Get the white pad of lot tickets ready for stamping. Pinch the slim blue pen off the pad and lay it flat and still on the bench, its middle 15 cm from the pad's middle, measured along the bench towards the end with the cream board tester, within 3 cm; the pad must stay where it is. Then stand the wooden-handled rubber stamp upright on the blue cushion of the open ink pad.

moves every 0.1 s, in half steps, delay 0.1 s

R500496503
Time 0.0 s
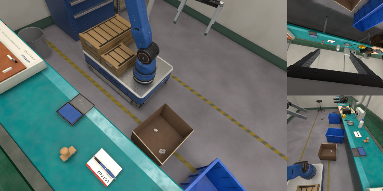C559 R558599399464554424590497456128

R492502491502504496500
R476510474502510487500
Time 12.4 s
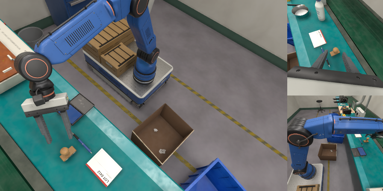C559 R438658290517581444404500472062

R500500500
hold
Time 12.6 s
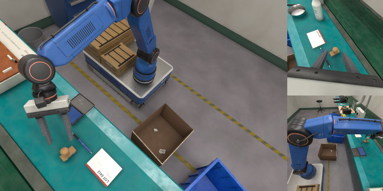C559 R438660290515581443403500475062

hold
R502514490499500501503
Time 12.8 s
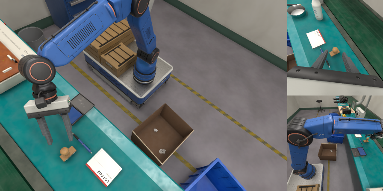C559 R438660290515581443403500475062

R505532479499500501496
R507544472
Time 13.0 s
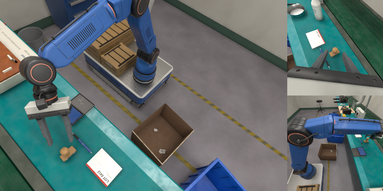C559 R439662288514581443403499475062

R507540472499500499494
R507536475
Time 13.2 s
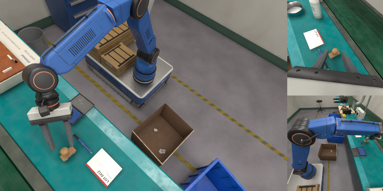C559 R439667285514581443403499475056

R505528479
R503520486
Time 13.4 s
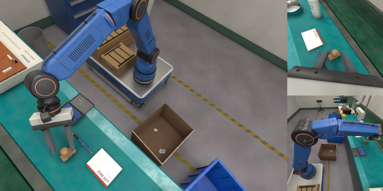C559 R440671282515581443403500475056

R502514490
R502504496
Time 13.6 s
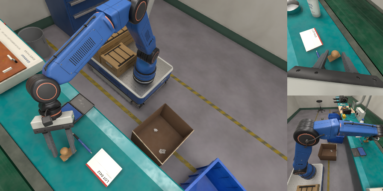C559 R440673281515581443403500475056

R500498500500500500503
R500494503
